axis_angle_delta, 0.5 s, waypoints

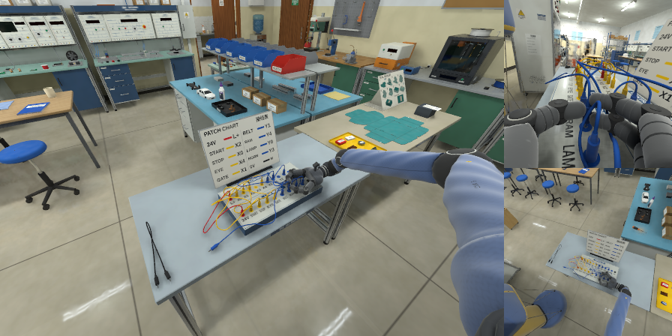R 794 -354 78, -18 98 -13, 98 19 3, 4, tips 0 -15 158, 15 11 160, -15 13 160. Base. Head -13 38. Camera 141 -28 751, 76 -17 -62, -22 -97 0

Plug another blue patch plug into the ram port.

position: 0.0 0.0 -0.1; rotation: -0.41 -0.14 0.90 0.6; gripper: 2.5; thumb: 0.0 -1.0 0.0; index: 0.0 1.1 0.0; middle: 0.0 1.2 0.0
base: 0.0 0.0 -0.1
